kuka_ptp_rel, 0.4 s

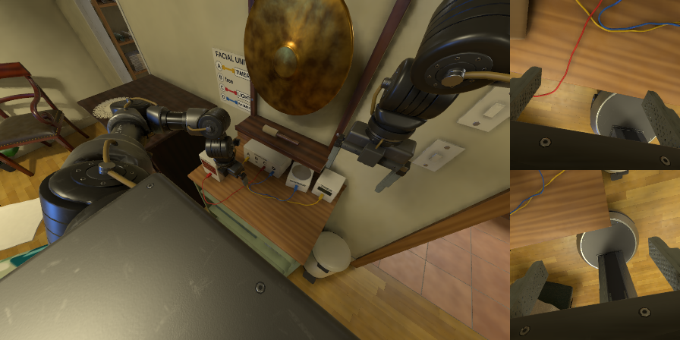R joints 119 0 -99 97 -77 28 -172, 457 9 466, 0 0 -100, 0 -100 0, 110. L joints 57 64 -70 128 -84 -28 149, 399 380 212, 21 0 -98, 0 -100 0, 110. Torso joints 888. Base. Camera 110 47 798, 49 38 -78, 61 -79 0

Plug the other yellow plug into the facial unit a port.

END
